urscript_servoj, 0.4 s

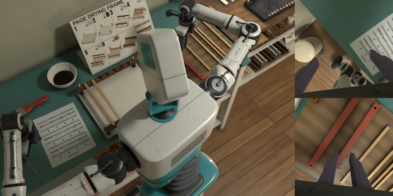R joints 112 79 -111 97 -85 90 -2, 418 -467 133, 0 1 -100, 34 -94 -1, 28. L joints 92 83 -71 115 99 -108 84, 353 405 214, 0 0 -100, 77 -64 0, 128. Torso joints 343. Base. Camera -356 416 1438, 42 -35 -84, -66 -75 -2
servoj([1.9485, 1.3729, -1.9297, 1.6983, -1.4911, 1.5705, -0.0356]) # right
rq_move(199) # right
servoj([1.5977, 1.4514, -1.2413, 2.0122, 1.7324, -1.8883, 1.4664]) # left
rq_move(0) # left
set_torso([0.343])
set_base([0.000, 0.000, 0.0000])

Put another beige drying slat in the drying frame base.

servoj([1.9348, 1.4136, -1.9132, 1.5862, -1.5114, 1.5860, 0.1121]) # right
set_base([0.000, 0.000, 0.0002])
